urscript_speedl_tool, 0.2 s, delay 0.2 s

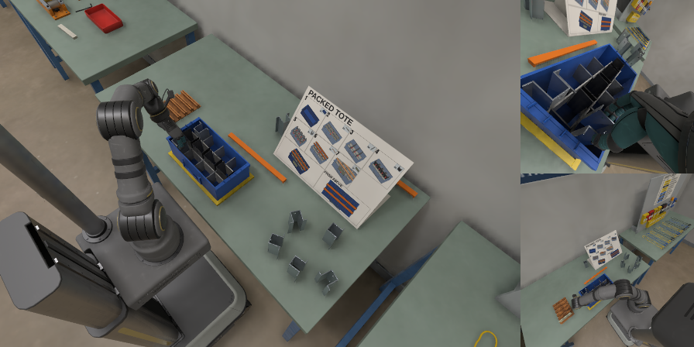R -293 926 708, -7 99 12, 67 14 -73, 29, tips 12 18 104, 18 59 105, 3 60 105. Base. Camera 1031, 0 85 52, 100 0 0

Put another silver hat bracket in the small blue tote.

speedl(in_tool([-0.002, 0.005, 0.026, 0.00, 0.00, 0.00]), a=5)
rq_move(210)
set_thumb([0.000, 0.000, 0.000])
set_index([0.000, 0.000, 0.000])
set_middle([0.000, 0.000, 0.000])
set_base([0.000, 0.000, 0.00])
